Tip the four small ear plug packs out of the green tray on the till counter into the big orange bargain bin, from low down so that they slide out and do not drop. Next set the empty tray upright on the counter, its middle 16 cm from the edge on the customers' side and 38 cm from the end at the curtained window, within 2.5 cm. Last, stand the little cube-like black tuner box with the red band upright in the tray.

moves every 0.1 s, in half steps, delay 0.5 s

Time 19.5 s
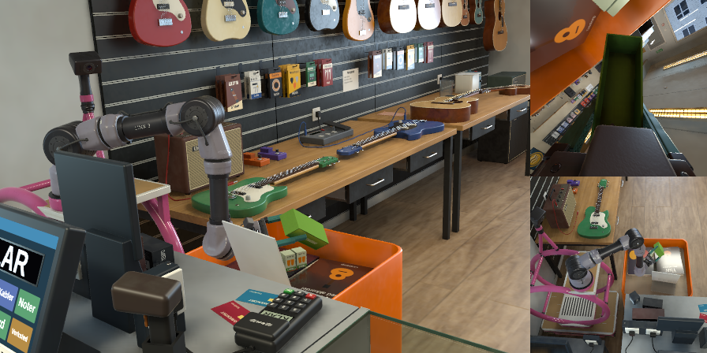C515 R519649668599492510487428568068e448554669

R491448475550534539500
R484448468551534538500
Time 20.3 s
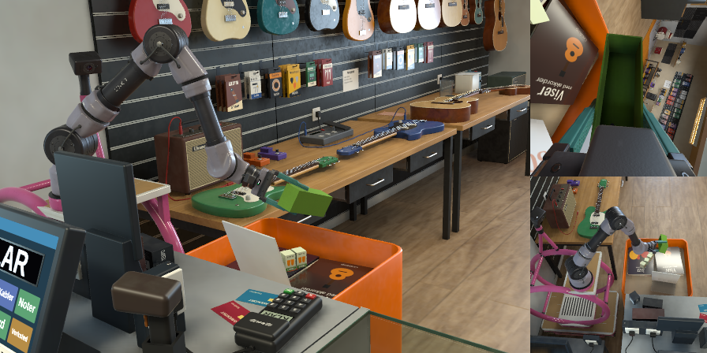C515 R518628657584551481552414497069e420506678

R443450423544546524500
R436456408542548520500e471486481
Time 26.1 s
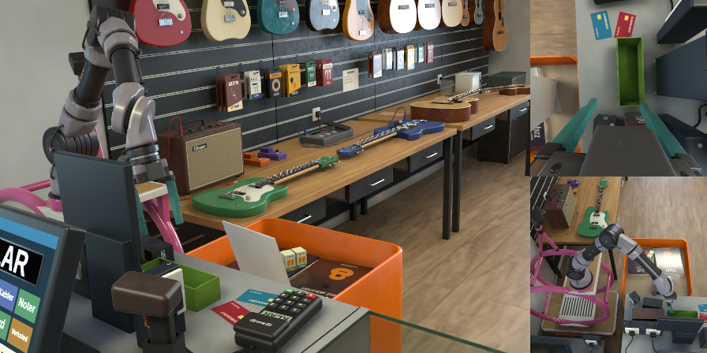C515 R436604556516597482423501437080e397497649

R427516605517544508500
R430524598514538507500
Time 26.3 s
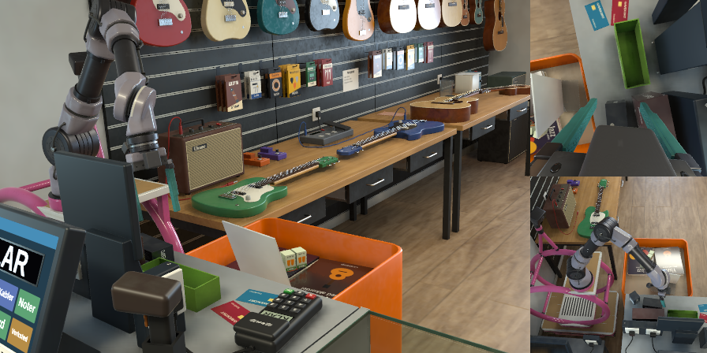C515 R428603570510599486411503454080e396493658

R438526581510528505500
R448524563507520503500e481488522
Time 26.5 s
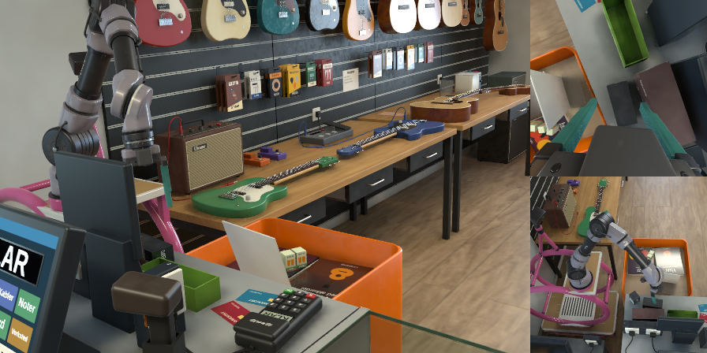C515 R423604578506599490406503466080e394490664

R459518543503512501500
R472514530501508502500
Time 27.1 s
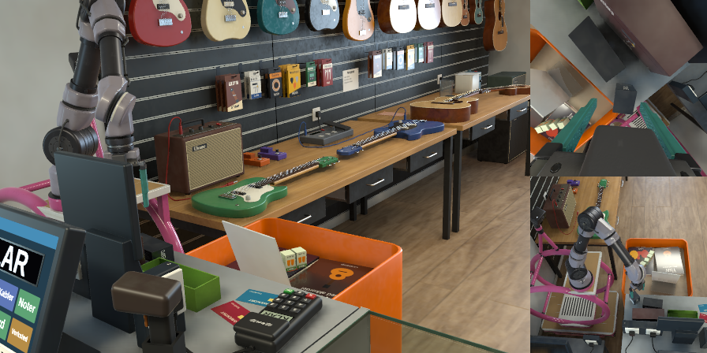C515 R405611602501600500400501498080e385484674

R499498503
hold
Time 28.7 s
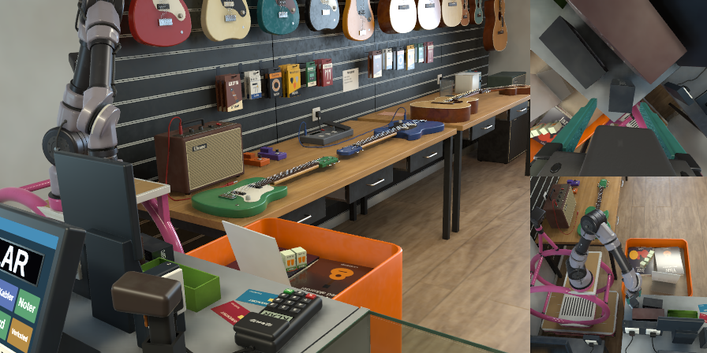C515 R396618596500600501400500497080e389488664

R499498503500500500473
R499498503
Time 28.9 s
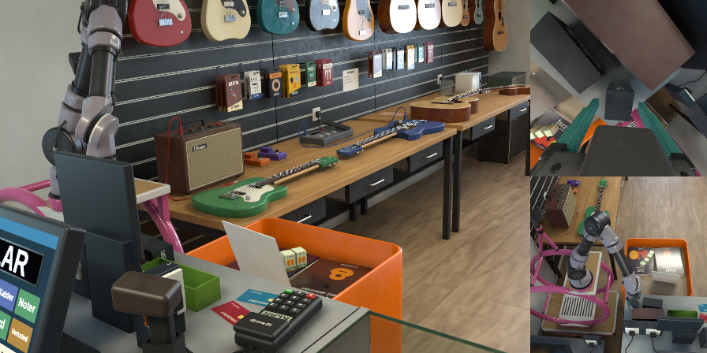C515 R395623595500600501400500497073e391489662

hold
hold
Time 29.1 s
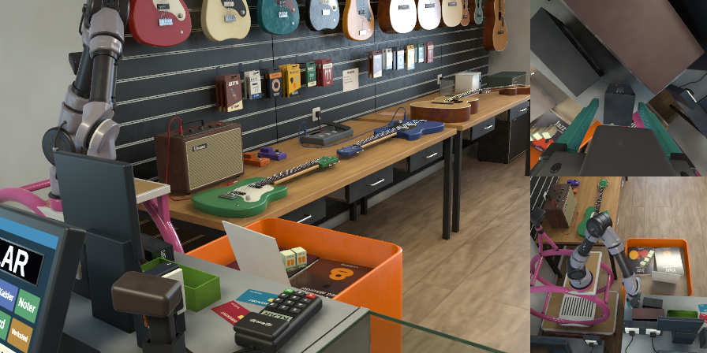C515 R395624595500600501400500497073e392489661

hold
R499498503500500500494
hold
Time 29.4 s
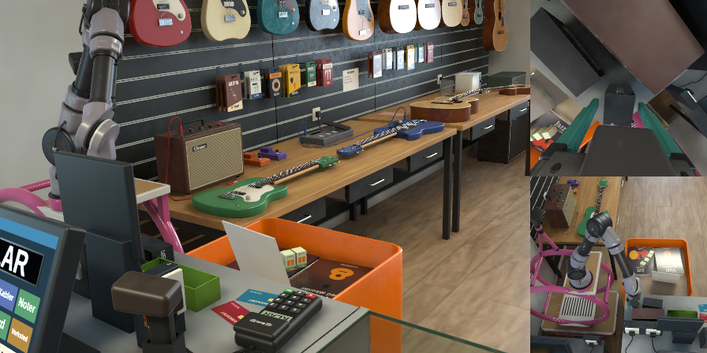C515 R395624595500600501400500497073e392489661

hold
R501484502
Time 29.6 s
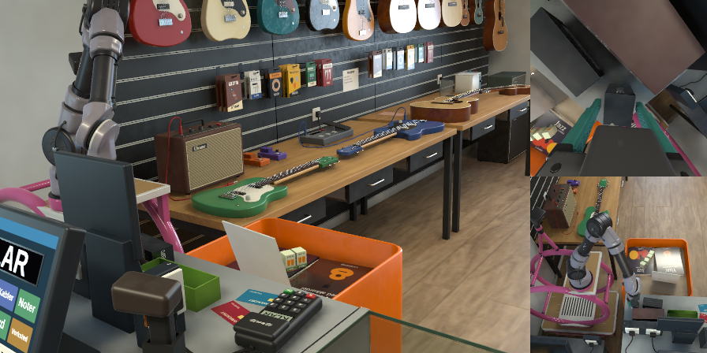C515 R395624595500600501400500497049e392489661

R501466502500498500500
R502440499500496500500
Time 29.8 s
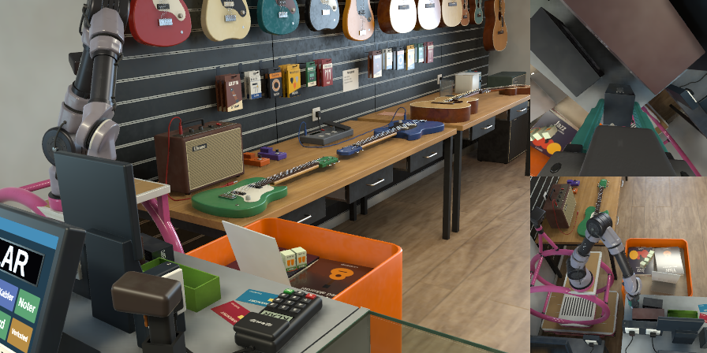C515 R395624595500600501400500497048e392489661

R504422495500492500500e465476537
R519408485500486500500e468478535
R538410470500480500500
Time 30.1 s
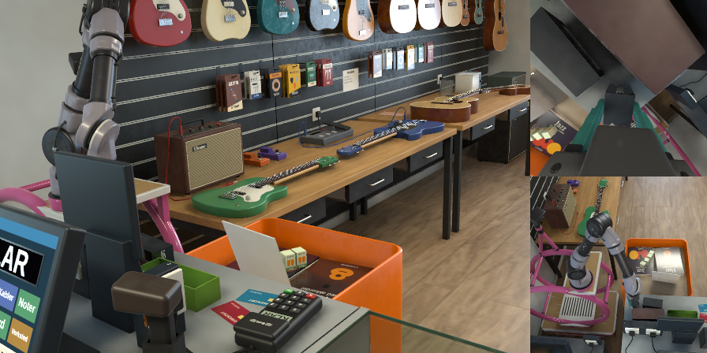C515 R395623595500600501400500497048e391489662

R563436447500472500500
R583468427500466500500
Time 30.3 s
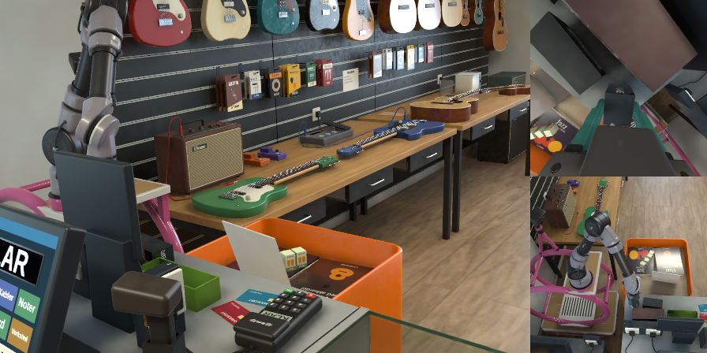C515 R396616595500600501400500495048e388487664

R594488417500462500500
R595492414499460498500
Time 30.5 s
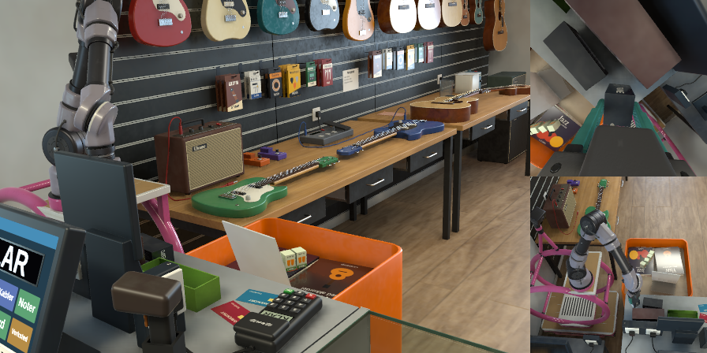C515 R397609593501600500400501491048e385485668

R597494415499460498500
R596496416499462498500e556560435
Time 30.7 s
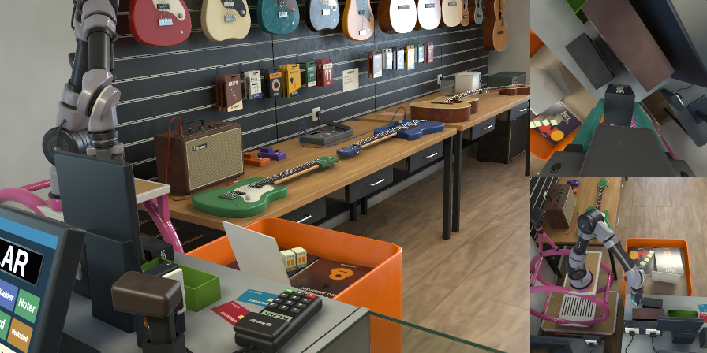C515 R405601586500600501402500479048e385485668

R587502414497464499500
R575508410497464499500
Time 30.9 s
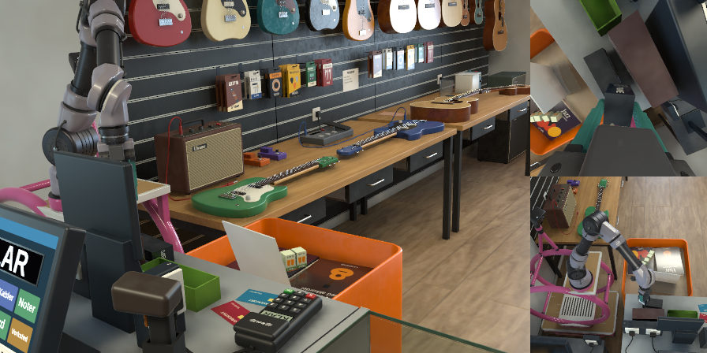C515 R415600577500600501406500465048e392490661

R559514404499468498500
R547518403499472498500
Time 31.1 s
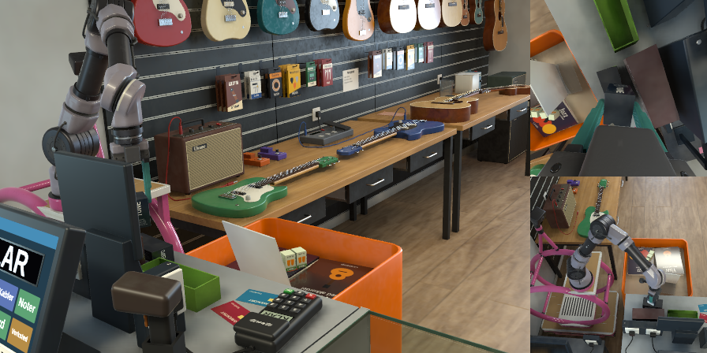C515 R426599568500600501412500452048e398495654

R532522410499476498500
R522522421499480498500
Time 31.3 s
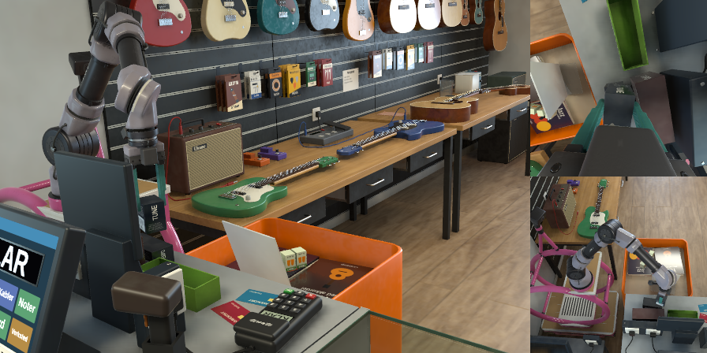C515 R433600561499600501417500444048e403502647

R511518440499486498500
R505510461499490498500
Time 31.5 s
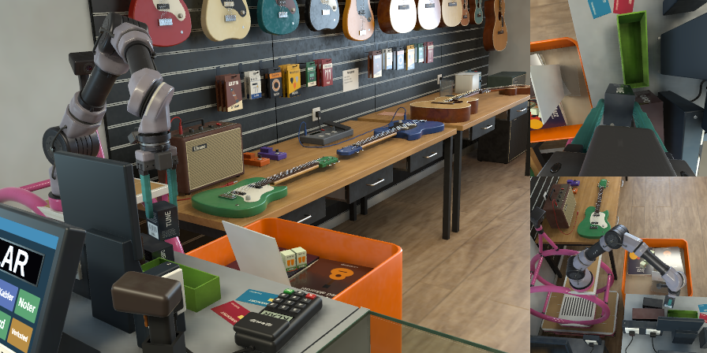C515 R439601551499600501425500434048e407510638

R504502483
hold
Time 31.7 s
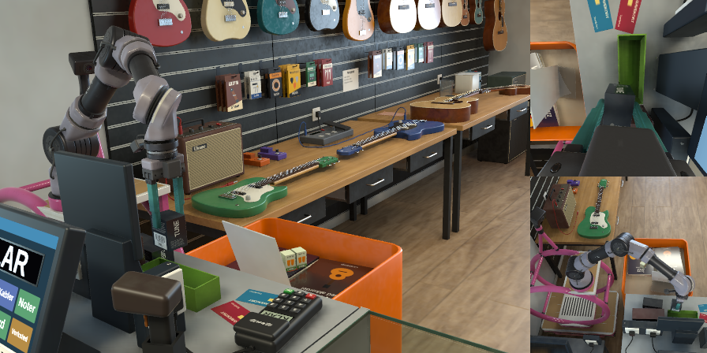C515 R443604541499600501431500427048e408519629

hold
hold
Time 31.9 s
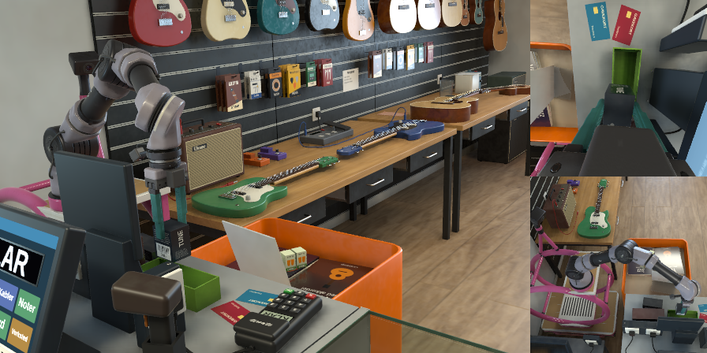C515 R445606534499600501435500424048e408525622

R499496503
hold
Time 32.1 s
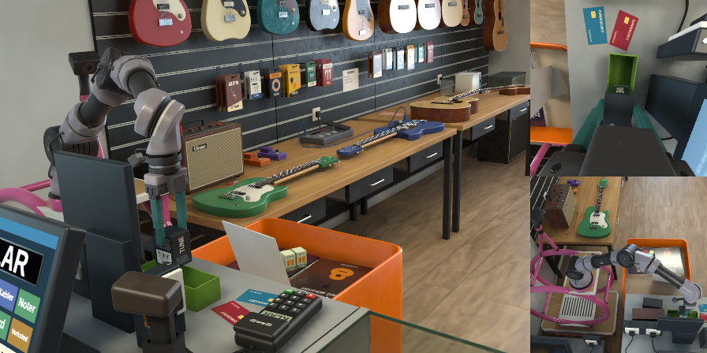C515 R445607532500600501437501422048e407528620

R499494503
hold
hold
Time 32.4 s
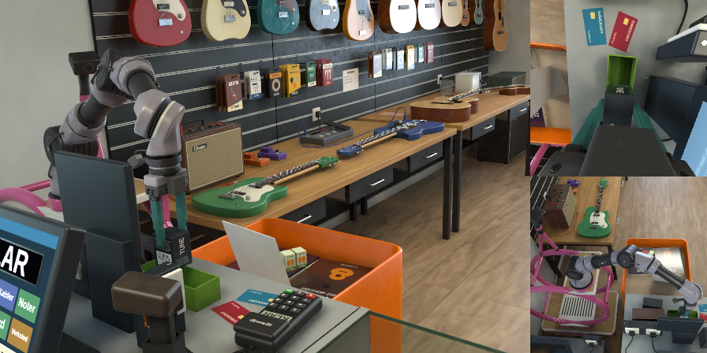C515 R445607532500600501437501422048e407528620

hold
R498506501
R498520501
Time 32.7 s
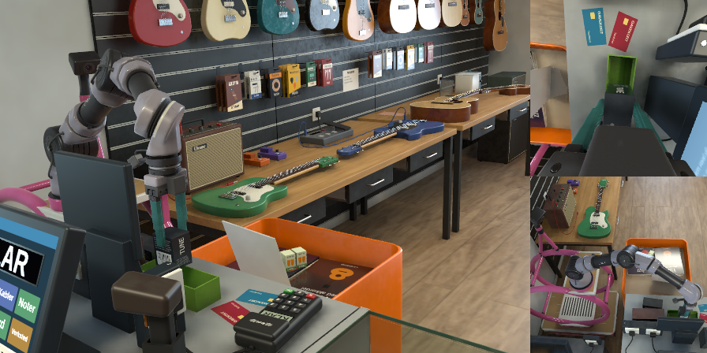C515 R445607532500600501437501422048e407528620

R497538502
R498548504
R499550503
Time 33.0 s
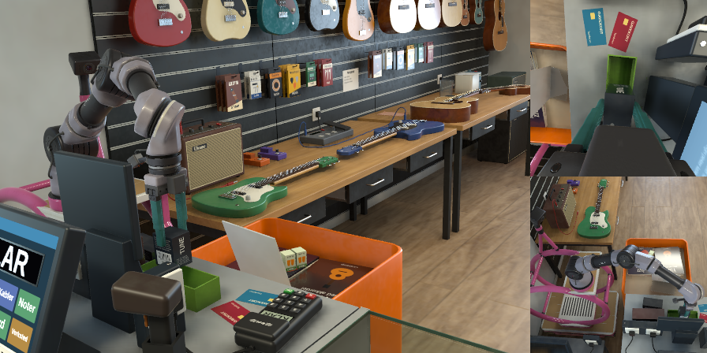C515 R445607532500600501437500422048e407528620

R501542502
R501532502
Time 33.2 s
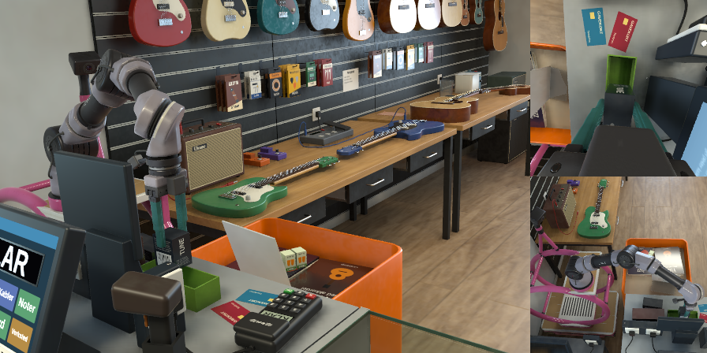C515 R445609531500600501437500422048e408529619

R501526504e510512501
R499512503
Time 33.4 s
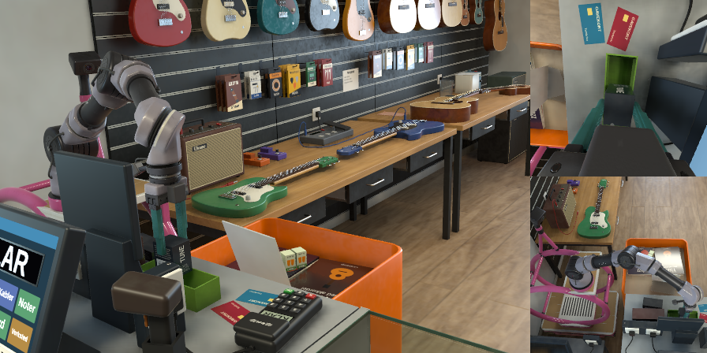C515 R445616531500600501437501422048e408530619

hold
hold
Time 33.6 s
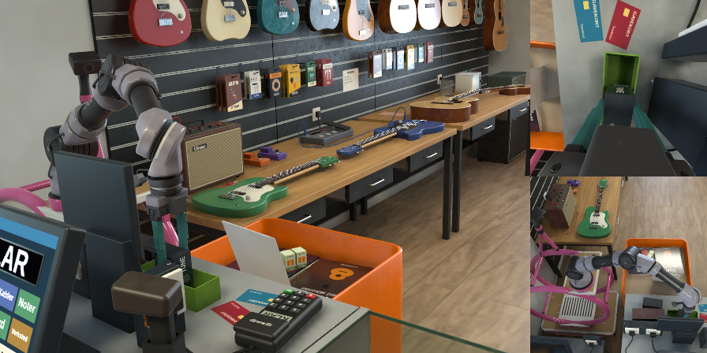C515 R445620531500600501437501422048e409532618

hold
R499498503500500500522
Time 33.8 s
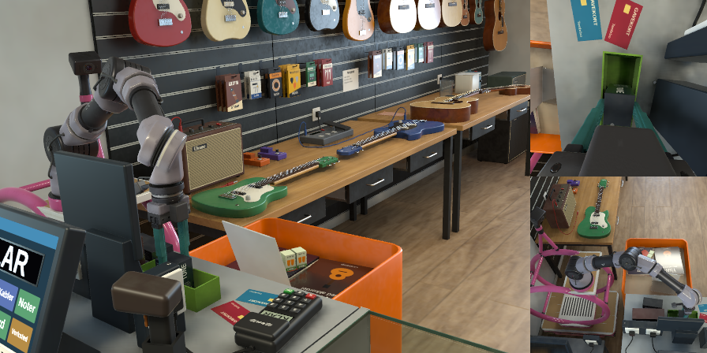C515 R445623531500600501437501422048e410533618

hold
hold
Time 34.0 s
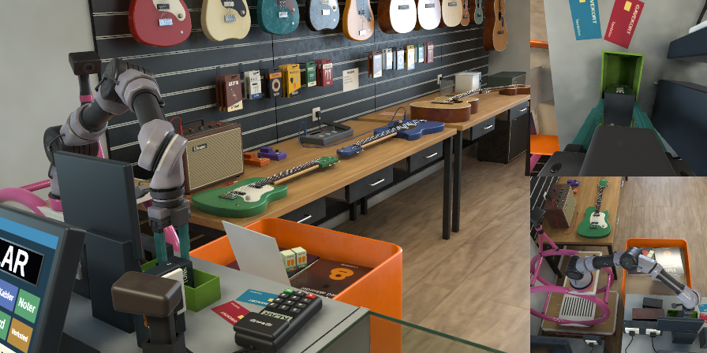C515 R445623531500600501437500422048e410533618

hold
hold
hold
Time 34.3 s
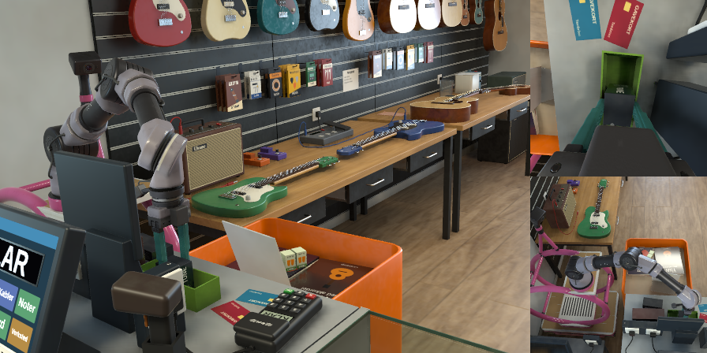C515 R445623531500600501437501422048e410534618

R499494503
R501482504
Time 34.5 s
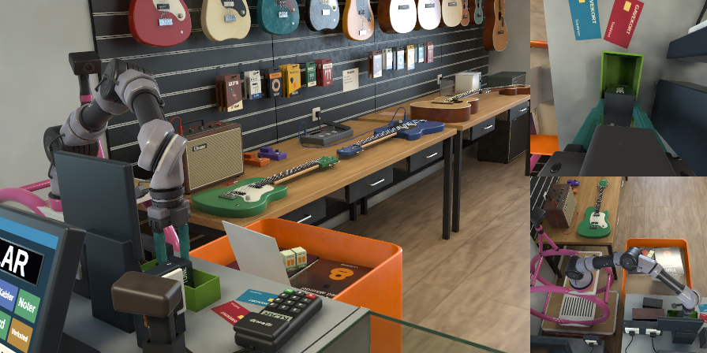C515 R445623531500600501437501422060e410534618

R499468506
R499446510497500499500
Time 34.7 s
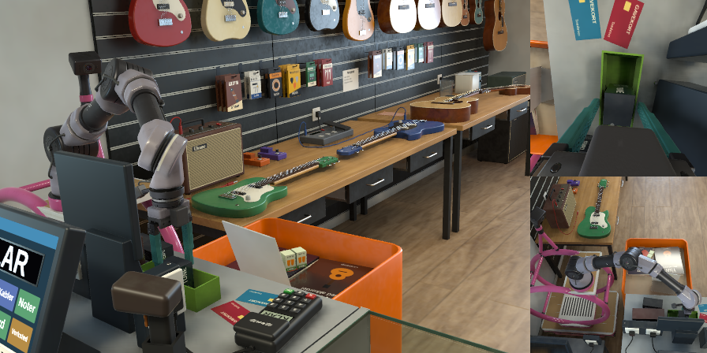C515 R445623531500600501437501422070e410534618

R498432516496500498500
R496424538496500493500
R490430559493500490500
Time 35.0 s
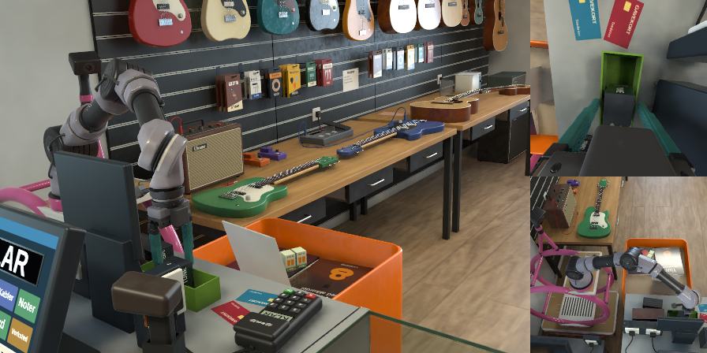C515 R445622531500600501437501422070e410533618

R491440570491500489500
R491456570491500489500
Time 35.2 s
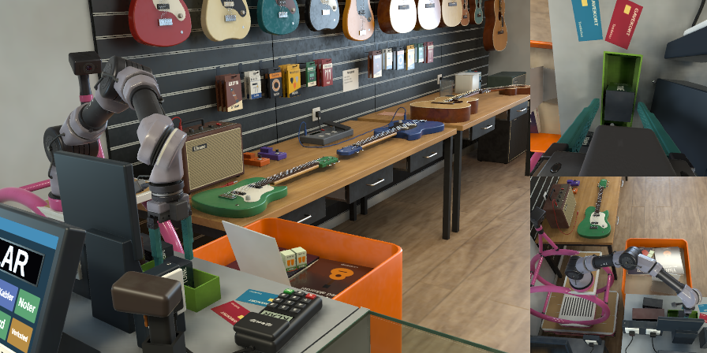C515 R445618532500600500437500422070e409531619

R491470556493500493500
R493478538495500496500
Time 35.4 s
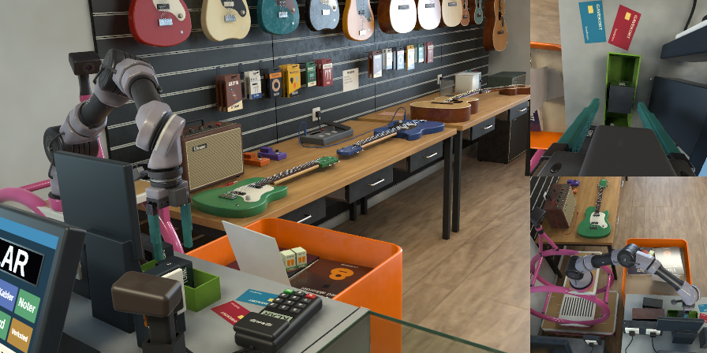C515 R445610535502600499437500422070e408524623

R498488518
R498492508499500498500
